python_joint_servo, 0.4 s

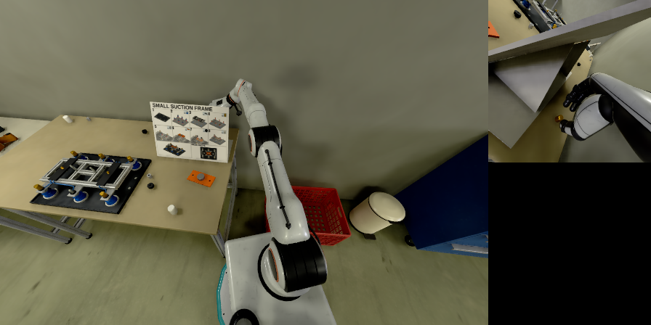R joints 0 69 29 21 83 -121, 868 153 76, 20 9 -98, 14 98 12, 32, tips 21 40 176, 34 93 178, 9 93 178, -14 57 93, -31 55 85. Torso joints 514. Base. Camera 18 143 725, 62 -12 -78, -19 -98 0
arm.servo_j([0.006, 1.211, 0.508, 0.367, 1.446, -2.105])
arm.gripper.move(0.032)
arm.move_thumb(0.021, 0.040, 0.176)
arm.move_index(0.034, 0.093, 0.178)
arm.move_middle(0.009, 0.093, 0.178)
arm.move_ring(-0.014, 0.057, 0.093)
arm.move_little(-0.031, 0.055, 0.085)
torso.move(0.514)
base.move(0.000, 0.000, 0.000)

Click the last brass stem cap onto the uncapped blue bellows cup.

arm.servo_j([0.004, 1.224, 0.495, 0.370, 1.441, -2.110])
arm.move_index(0.033, 0.093, 0.178)
arm.move_ring(-0.015, 0.057, 0.093)
arm.move_little(-0.030, 0.055, 0.084)
